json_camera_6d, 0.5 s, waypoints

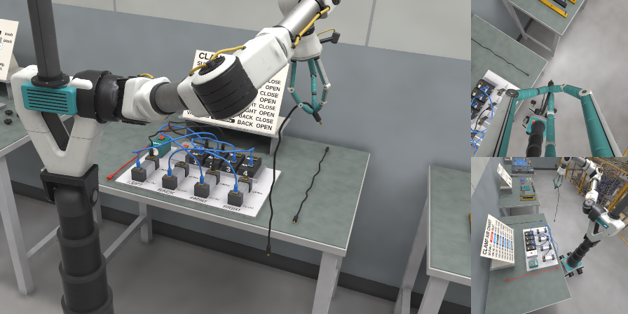R 206 -128 1224, 21 85 49, -30 53 -79, 2, tips 0 -7 200, 6 0 198, -7 7 200. Base. Camera 1803, 5 -87 -48
{"arm": {"position": [0.206, -0.128, 1.224], "rotation": [0.930, -0.023, -0.366, -0.298, 0.534, -0.791], "gripper": 0.002, "thumb": [0.000, -0.007, 0.200], "index": [0.006, 0.000, 0.198], "middle": [-0.007, 0.007, 0.200]}, "base": [0.000, 0.000, 0.000]}

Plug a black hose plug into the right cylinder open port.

{"arm": {"position": [0.206, -0.128, 1.224], "rotation": [0.930, -0.023, -0.366, -0.298, 0.534, -0.791], "gripper": 0.000, "thumb": [0.000, 0.002, 0.197], "index": [-0.002, -0.001, 0.196], "middle": [0.003, -0.001, 0.195]}, "base": [0.001, 0.000, 0.000]}
